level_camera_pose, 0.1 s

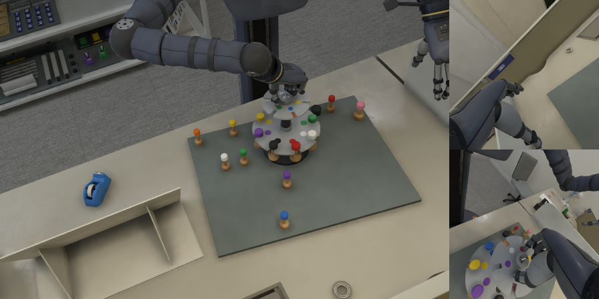R 78 824 840, 1 100 -1, 79 -1 62, 27, tips 15 18 124, 15 76 125, 6 44 67, -10 40 59, -22 41 53. L 405 743 784, 0 100 0, -21 0 98, 96, tips 15 12 123, 21 -106 124, 4 -106 125, -13 -107 122, -28 -104 102. Camera 1045, -8 77 63, 99 10 0
R520706460501600499579499562027t500500500i500500500m500500500r500500500l500500500 L601686446500600500479500598096t500500500i500500500m500500500r500500500l500500500

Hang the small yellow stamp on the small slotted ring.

R520706460501600499579499562029t500499500i500501500m500500505r500500504l501499505
